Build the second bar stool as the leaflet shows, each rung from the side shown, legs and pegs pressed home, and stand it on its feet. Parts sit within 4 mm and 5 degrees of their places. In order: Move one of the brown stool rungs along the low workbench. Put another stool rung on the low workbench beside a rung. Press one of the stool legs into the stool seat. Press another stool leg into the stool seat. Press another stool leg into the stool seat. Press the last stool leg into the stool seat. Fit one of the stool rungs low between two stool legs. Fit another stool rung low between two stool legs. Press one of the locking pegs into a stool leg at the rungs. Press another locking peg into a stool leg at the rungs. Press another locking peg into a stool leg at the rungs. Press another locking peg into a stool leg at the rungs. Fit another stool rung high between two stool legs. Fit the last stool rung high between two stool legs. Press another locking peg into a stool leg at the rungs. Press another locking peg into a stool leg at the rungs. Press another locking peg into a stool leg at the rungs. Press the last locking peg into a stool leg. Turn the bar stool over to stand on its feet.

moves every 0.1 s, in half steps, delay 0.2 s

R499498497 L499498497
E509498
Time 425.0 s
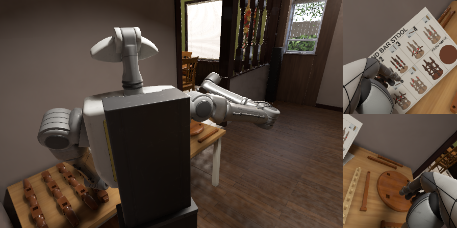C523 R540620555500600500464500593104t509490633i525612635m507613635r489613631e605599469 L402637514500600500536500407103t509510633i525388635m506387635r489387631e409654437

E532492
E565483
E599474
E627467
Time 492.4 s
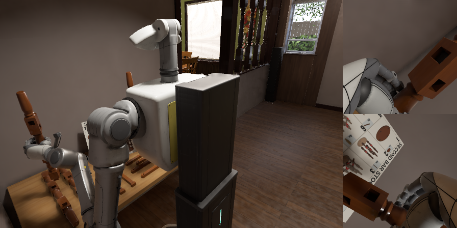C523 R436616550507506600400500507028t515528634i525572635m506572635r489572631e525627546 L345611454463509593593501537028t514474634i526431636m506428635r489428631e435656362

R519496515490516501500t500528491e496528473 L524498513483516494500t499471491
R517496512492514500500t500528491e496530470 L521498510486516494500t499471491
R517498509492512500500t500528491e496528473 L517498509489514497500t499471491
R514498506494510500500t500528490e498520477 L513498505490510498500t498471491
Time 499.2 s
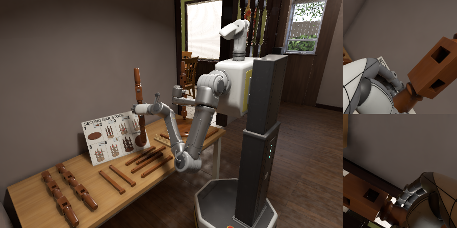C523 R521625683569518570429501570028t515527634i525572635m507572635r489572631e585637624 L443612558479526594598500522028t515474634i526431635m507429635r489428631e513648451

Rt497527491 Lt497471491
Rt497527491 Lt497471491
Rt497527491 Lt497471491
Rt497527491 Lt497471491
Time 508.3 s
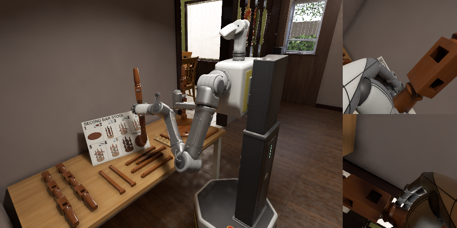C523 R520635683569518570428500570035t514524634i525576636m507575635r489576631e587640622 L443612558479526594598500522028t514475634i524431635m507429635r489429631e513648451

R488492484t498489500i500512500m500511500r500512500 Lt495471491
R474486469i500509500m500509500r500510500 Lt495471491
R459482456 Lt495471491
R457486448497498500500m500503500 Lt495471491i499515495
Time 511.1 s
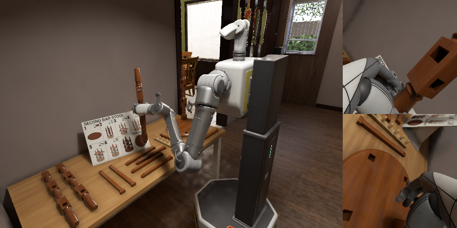C523 R545662652506591541411523462062t512512634i525590635m507590635r489591632e631651614 L446613560483526595598499518028t514475634i525431635m507429635r489429631e513648451

R570530484472476499500e553496495 L569500548500524500500t495471491e487496501
R570530478470476498500e561490501 L573500549500526500500t495471491
R572532477470478498500e576474517 L572496551500528500500t495471491
R567530478472478499500e570472517 L570496552500528500500t495471491
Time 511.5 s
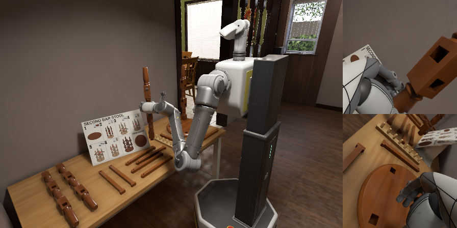C523 R561669647501598520421513440062t512512634i525590635m507590635r489591632e643650613 L461613571500526597600499500028t514474634i525431635m507429635r489429631e512648452

R556526484475482499500 L567498555500528500500t495471491
R542522486479484498500 L566502556500528500500t495471491
R529516487485488498500e524488511 L567504558500528500500t495471491
R520510489490492498500e522486512 L567506558500528500500t495471491
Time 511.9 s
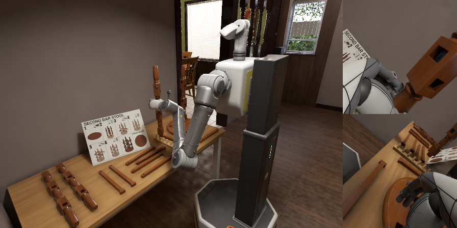C523 R570674643500600505428503430062t512512634i525590635m507590635r489591632e655646615 L474613581516526595599500484028t514474634i525431635m507429635r489429631e508648457

R513504493494498500500 L569504556500528500500t495471491
L569502556500526500500t494471491
L570502555499526499500t494471491e466496543
L570502552500528500500t494471491
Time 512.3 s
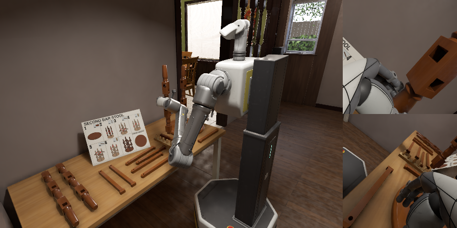C523 R573675642500600500431500428062t512512634i525590635m507590635r489591632e658644616 L491615595535526590593499464028t514474634i525431635m507429634r489429631e504648464

L570500552500528500500t494471491
L570500552500528500500t494471491
L569498553500528500500t494471491
L568498552500526500500t494471491e463486557
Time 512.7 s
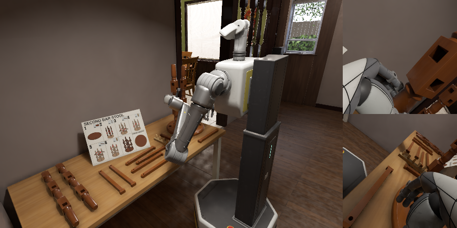C523 R573675642500600500431500428062t512512634i525590635m507590635r489591632e658644616 L506615606552526581584499446028t515474634i525431635m507429634r489429631e498648474

L568496552500526500500t494471491e461484561
L559506546499524501500t494471491e473488553
L540524531500516500500t494471491e493496528
L521538513500508500500t494471491e507504502
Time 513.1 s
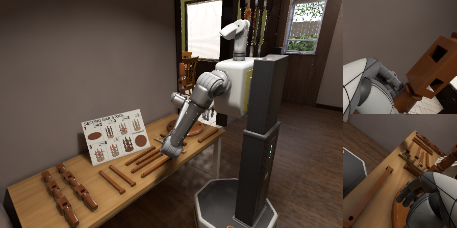C523 R573676642500600500431500428062t512512634i525590635m507590635r489591632e658644616 L520617616565527571574500432028t515474634i525431635m507429634r489429631e492646486

L507538502t494471491
L501526499t494471491
L499510499t494471491
Lt494471491
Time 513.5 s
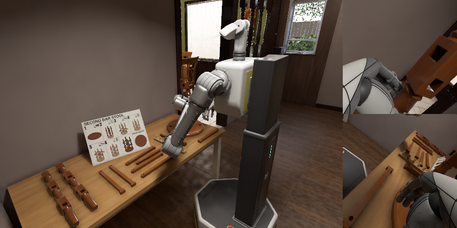C523 R573675642500600500431500428062t512512634i525590635m507590635r489591632e658644616 L521623618567526570572500431028t515474634i525431635m507429634r489429631e495647485

Lt494471491
Lt494471491
Lt494471491
Lt494471491
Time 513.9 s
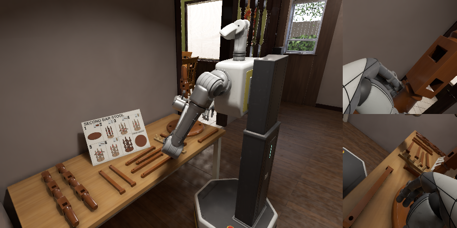C523 R573676642500600500431500428062t512512634i525590635m507590635r489591632e658644616 L521624618567527570572499431028t515474634i525431635m507429634r489429631e495647485

Lt494471491
Lt494471491
L499498496t494471491
Lt494471491
Lt494471491
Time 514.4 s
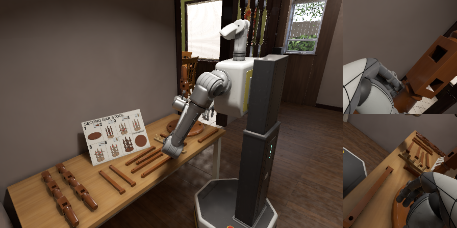C523 R573676642500600500431500428062t512512634i525590635m507590635r489591632e658644616 L521624618567527570572499431028t515474634i525431635m507429634r489429631e495647485

Lt494471491
Lt494471491
Lt494471491
Lt494471491
L500498497t494471491
L500500497499500501500t494471491
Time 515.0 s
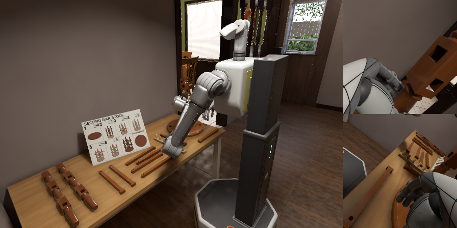C523 R573676642500600500431500428062t512512634i525590635m507590635r489591632e658644616 L521624618567527570572499431028t515474634i525431635m507429634r489429631e495647485

L500502497t494471491
L500502497497498503500t494471491
Lt494471491
L502500496500498503500t494471491
L503502497500500503500t494471491
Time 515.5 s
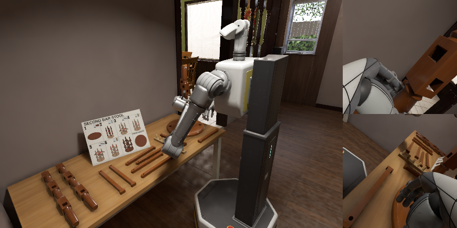C523 R573676642500600500431500428062t512512634i525590635m507590635r489591632e658644616 L521625617566529570573499432028t515474634i525431635m507429634r489429631e495647485

Lt494471491
L500500497499500501500t494471491
L500498497t494471491
Lt494471491
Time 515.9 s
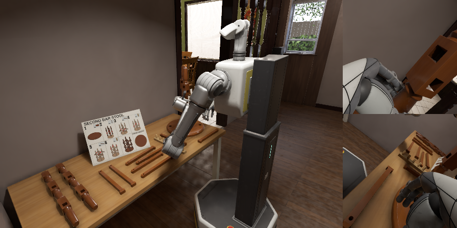C523 R573676642500600500431500428062t512512634i525590635m507590635r489591632e658644616 L521626617565530570573500432028t515474634i525431635m507429634r489429631e495647485

Lt494471491
Lt494471491
Lt494471491
Lt494471491
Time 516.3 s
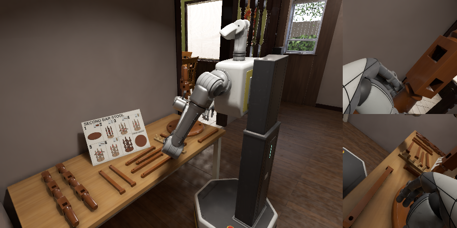C523 R573676642500600500431500428062t512512634i525590635m507590635r489591632e658644616 L521626617565530570573500432028t515474634i525431635m507429634r489429631e495647485

Lt494471491
L499498499500498500500t494471491
L499500499t494471491
L500504497501498501500t494471491m499508497
L500504497t494471491
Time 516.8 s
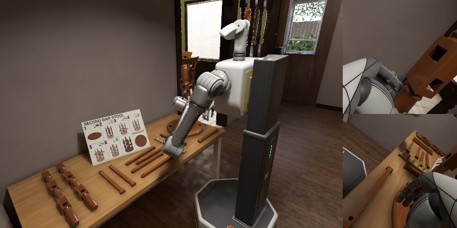C523 R573676642500600500431500428062t512512634i525590635m507590635r489591632e658644616 L521626618564530570574500433028t515474634i525431635m507429634r489429631e496648485

L500504497t494471491
L500504497t494471491
L500506497t493471491
L502504496t493471491
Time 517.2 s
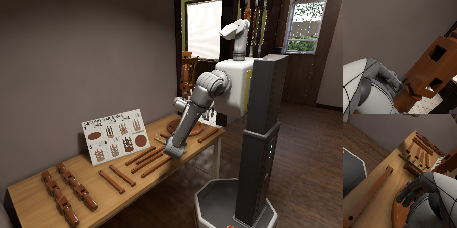C523 R573676642500600500431500428062t512512634i525590635m507590635r489591632e658644616 L521627618564530571574501433028t515474634i525431635m506429634r489429631e497648484

L502504496t493471491
L500504497t493471491
L499506499t493471491
L499508499t493471491
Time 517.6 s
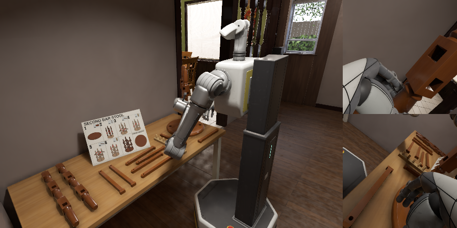C523 R573676642500600500431500428062t512512634i525590635m507590635r489591632e658644616 L521629618564530571574501433028t515474634i525431635m506429634r489429631e498649484

L500508497t493471491
L500506497t493471491
L500504497t493471491
L500502497t493471491
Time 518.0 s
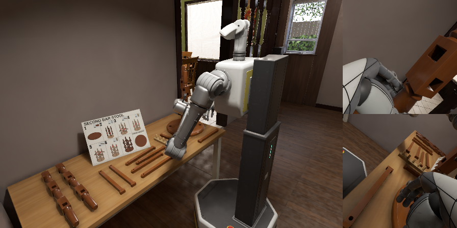C523 R573676642500600500431500428062t512512634i525590635m507590635r489591632e658644616 L521631618564530571574501433028t515474634i525431635m506429634r489429631e499649483

L500500497t493471491
L501500499t493471491
L500500497t493471490
L500502497t493471490
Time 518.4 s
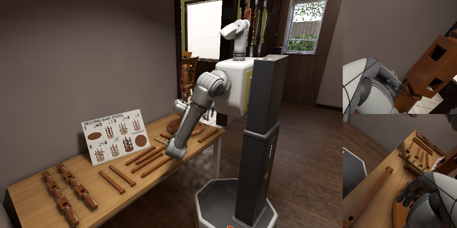C523 R573676642500600500431500428062t512512634i525590635m507590635r489591632e658644616 L521632618564530571574501433028t515474634i525431635m506429634r489429631e499649483

Lt493471491
L500504497t493471491
L500506497t493471491
L499508499t493471491
L497508497t493471491m500509497
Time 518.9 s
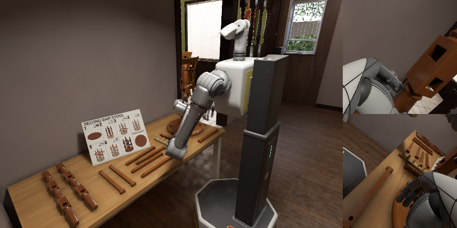C523 R573676642500600500431500428062t512512634i525590635m507590635r489591632e658644616 L521632617564530571574501433028t515474634i525431635m506429634r489429631e500650483

R499498499 L497510497t493471491
Lt493471491
L497512497t492471491
Lt492471491
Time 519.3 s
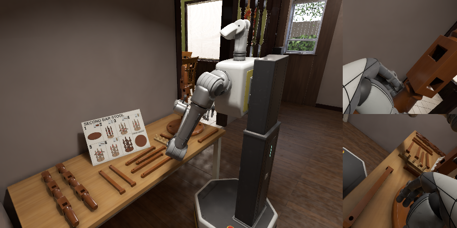C523 R573675642500600500431500428062t512512634i525590635m507590635r489591632e658644616 L521632618564530571574501433028t515474634i526431635m507429635r489429631e500650483

Lt492471491
Lt492472491
Lt492472491
Lt492472491
L499506499t492472491
L499502499t492472491
L499500499t492471491
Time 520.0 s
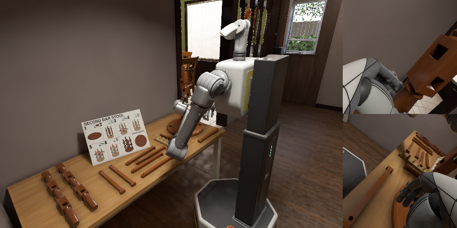C523 R573676642500600500431500428062t512512634i525590635m507590635r489591632e658644616 L521632618564530571574501433027t515474634i526431635m507429635r489429631e500650483

L499498499t492471491
L500496497t492471491
L500492497t492471491
Lt492471491
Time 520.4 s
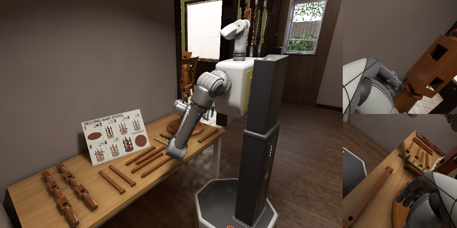C523 R573676642500600500431500428062t512512634i525590635m507590635r489591632e658644616 L521632618564531571574500433027t515474634i525432635m507429635r489429631e500650483

L500492497500500500500t492471491
Lt492471490m500508497
Lt492471490
Lt492471490
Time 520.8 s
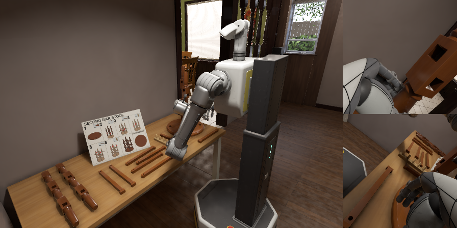C523 R573675642500600500431500428062t512512634i525590635m507590635r489591632e658644616 L521632618564531571574500433027t515474633i525432635m507429635r489429631e500650483

Lt492471490
Lt492471491
Lt492471491
L500496497t494476493i499512496m499507497
L500498497t497490498i499505499m500503499r500501500
L500502497t500501500i500499500m500499500r500499500
R506500492
R515500484 Li500499500m500499500r500499500
R526500473 Lt500500499i500499500m500499500r500499500
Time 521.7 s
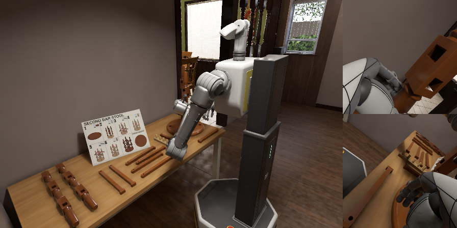C523 R574676641500600500431500428062t512512634i525590635m507590635r489591632e658644616 L521632618564531571574501433031t514476634i525430635m507428635r489427631e500650483

R535500464 Lt500502500i500498500m500498500r500497500
R543504455 Lt499505500i500492500m500494500r500494500
R547506451e544498453 L497500497t499508500i500488499m500490500r500490500
R549506447e544498451 L492494488t498509500i500486500m500488500r500489500
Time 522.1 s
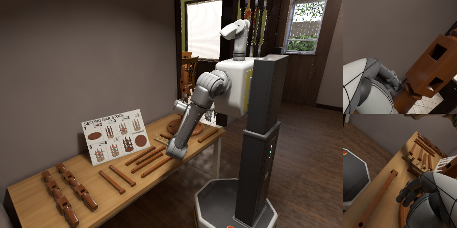C523 R580676635500600501431500428062t512512634i525590635m507590635r489591632e666644609 L521632618564531571574500433035t514478633i525427636m507426635r489424631e500650483

R547506448e546494449 L484486480t499508500i500489500m499490500r500490500
R543504455e538490456 L473480468t499504500
R537504463499498499500e531490463 L465480459t500501500
R528502471 L465482456
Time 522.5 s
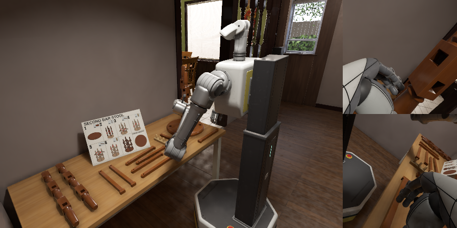C523 R591678624500600501431500428062t512512634i525590635m507590635r489591632e675643598 L517630613564531571574500433059t512488634i525412635m506413635r489412631e497648480

R521500478 L465484459
R513498488 L471484466
L480488472e476478471
L489492483e484486482
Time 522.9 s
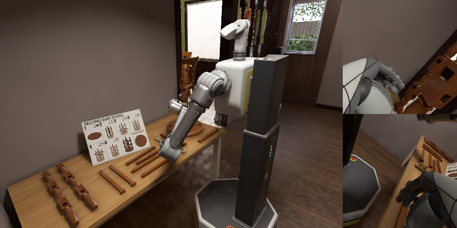C523 R594678620500600500431500427062t512512634i525590635m507590635r489591632e680641594 L511627606564531571574500433059t512487633i525412635m506412635r489411631e490642471

Le492494494
hold
hold
hold
L494500500500500503500
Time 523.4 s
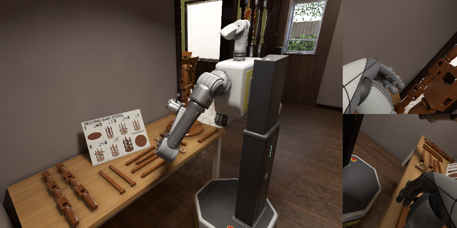C523 R594678620500600500431500427062t512512634i525590635m507590635r489591632e680641594 L509626604564531571574500433059t512487633i525412635m506412635r489411631e488641469

L483504502498498510500e504502504
L466508504496494520500e511508509
L453512505493492528500e512512513
L439516505489492535500e514514517
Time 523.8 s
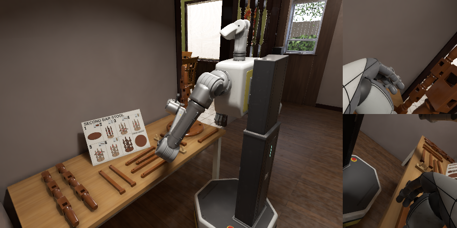C523 R594678620500600500431500427062t512512634i525590635m507590635r489591632e680641594 L504628605559538572575506435059t512487633i525412635m506412635r489411631e489641469

L426520500484492542500e516516520
L415526494480492546500e520518522
L407534485474494549500e525520524
L402538477470498550500e527520526
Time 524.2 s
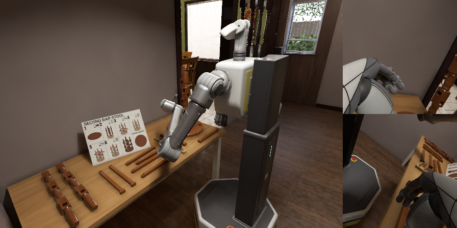C523 R594678620500600500431500427062t512512634i525590635m507590635r489591632e680641594 L490633606543558569575519437059t512487633i525412635m506412635r489411631e492644473

L401544464466502548500e529520528
L405548451460506545500e530522529
L413552439459512541500e531520531
L423554432458518537500e531518531
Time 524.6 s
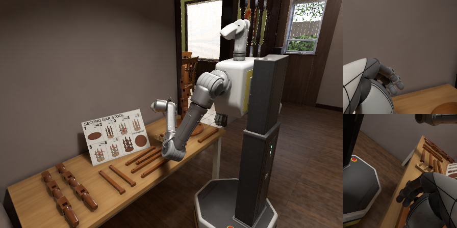C523 R594678620500600500431500427062t512512634i525590635m507590635r489591632e680641594 L469643598520583552566528430059t512487634i525412635m506412635r489411631e497648478

L435554427458522531500e530516529
L449554425461528526500e530516529
L463552425465532519500e529514528
L474550426470534515500e526512525
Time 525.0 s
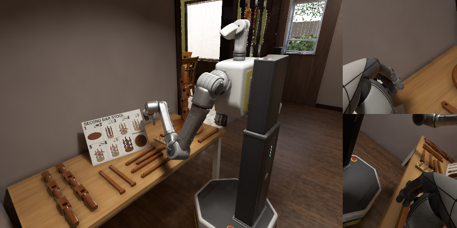C523 R594678620500600500431500427062t512512634i525590635m507590635r489591632e680641594 L454655583506597525547519414059t512487634i525412635m506412635r489411631e504651483

L484544433474534510500e523510522
L491538440480532508500e519508520
L496530452484528507500e516506518
L500524462487522504500e512504513
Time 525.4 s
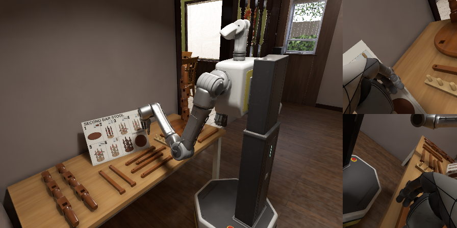C523 R594678620500600500431500427062t512512634i525590635m507590635r489591632e680641594 L450665568501600506524506403059t512487634i525412635m506412635r489411631e509654487

L501516472491516503500e507502510
L501508483496510501500e504502507
hold
L500500497
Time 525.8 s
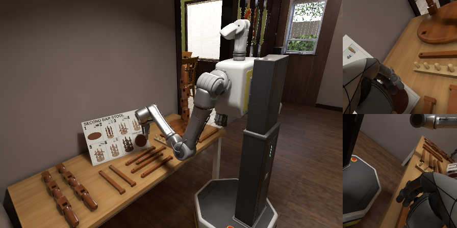C523 R594678620500600500431500427062t512512634i525590635m507590635r489591632e680641594 L450669562499600500511501401059t512487634i525412635m506412635r489411631e512655489

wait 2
L501498499
B500503500
B501510501
B503518503
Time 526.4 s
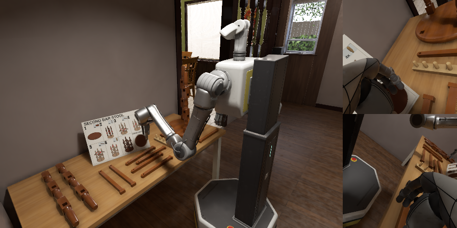C523 R594678620500600500431500427062t512512634i525590635m507590635r489591632e679641594 L450669562499600500511500401059t512487634i525412635m506412635r489411631e511655489

B504526504
B505534505
B506542506
B507548507
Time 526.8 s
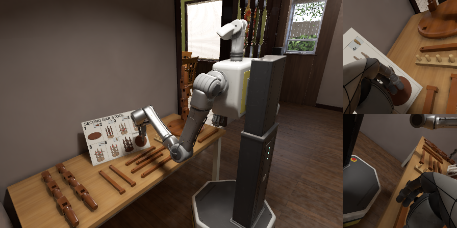C523 R585678614500600500432500427062t512512634i525590635m507590635r489591632e671641588 L441669554499600500512500401059t512487634i525412635m506412635r489411631e504655482

B508554508
B509559508
B509564509
B509567510
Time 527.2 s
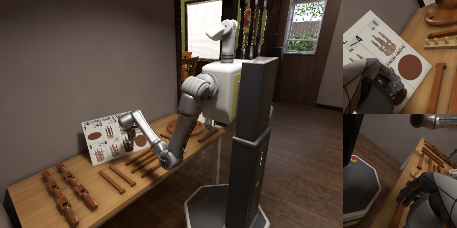C523 R563678597500600500434500425062t512512634i525590635m507590635r489591632e652641576 L421669534499600500515500401059t512487634i525412635m506412635r489411631e487655466

B510570510
B510573510
B510575511
B510575511
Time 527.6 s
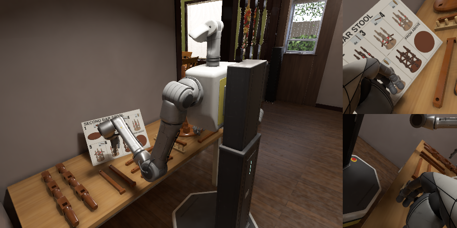C523 R541678580500600500436500423062t512512634i525590635m507590635r489591632e628641559 L400669513499600500517500401059t512487634i525412635m506412635r489411631e466655444

B511574510
B511572510
B510569510
B509566510
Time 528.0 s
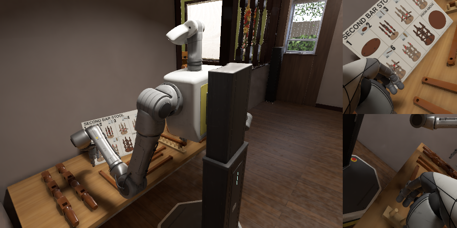C523 R515678559500600500438500421062t512512634i525590635m507590635r489591632e602641540 L376669487499600500520500402059t512487634i525412635m506412635r489411631e445655421

B508563509
B508558508
B508551507
B507545507
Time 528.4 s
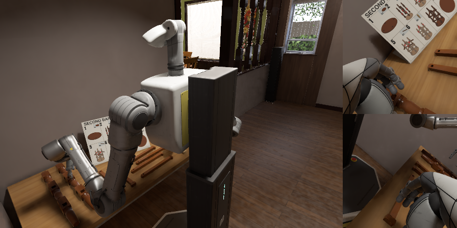C523 R491678537501600500440500420062t512512634i525590635m507590635r489591632e581641524 L355669462500600500523500403059t512487634i525412635m506412635r489411631e427655400

B505539506
R503500500 B504532504
B504523503
B503515502
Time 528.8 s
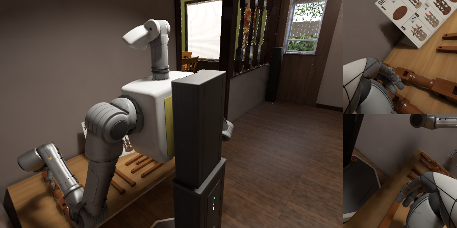C523 R479678526501600500442500419062t512512634i525590635m507590635r489591632e568641513 L344669449500600500524500403059t512487634i525412635m506412635r489411631e416655387

B501507501
hold
hold
R488498494t500502500i500499500r500498500
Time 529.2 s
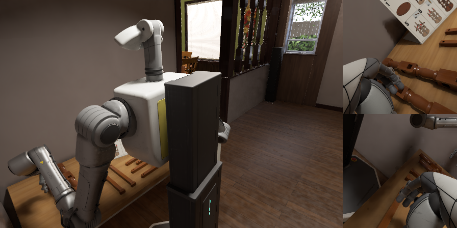C523 R477678524500600500442500419062t512512634i525590635m507590635r489591632e565641510 L342669447499600500525500403059t512487634i525412635m506412635r489411631e413655383

R470498485500502500500t500506500i500497500m500499500
R447496474t500501500i500498500r500499500
R433492467500504500500m500498500r500499500
R421490460e427536500
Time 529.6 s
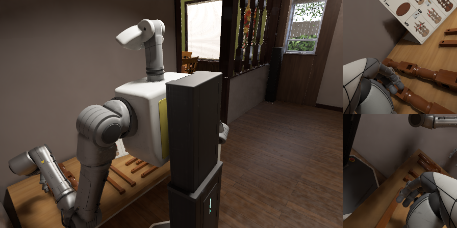C523 R471678522501600500441500419058t513515634i525588635m507590635r489589632e560644511 L342669447499600500525500403059t512487634i525412635m506412635r489411631e413655383

R413488456501504502500e416538495
R405486452501504502500e411536494
R405484452501506502500e408532494
R405486455e405528493
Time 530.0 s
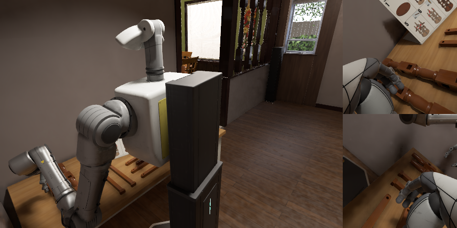C523 R450676512501600500439501421059t513513634i525588635m507588635r489589632e544651511 L342669447499600500525500403059t512487634i525412635m506412635r489411631e413655383

R405490459500504503500
R406490461500504503500
R408488460500506503500
R410486458e409508486
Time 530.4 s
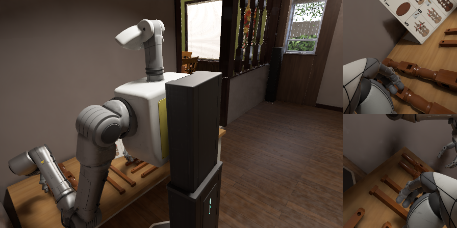C523 R433674505501600500436500423059t513513634i525588635m507588635r489589632e524656510 L342669447499600500525500403059t512487634i525412635m506412635r489411631e413655383

R411488460500504503500e416500503
R412494462501504502500e425492518
R411500464501504502500e425490516
R410500466500504503500e426484523
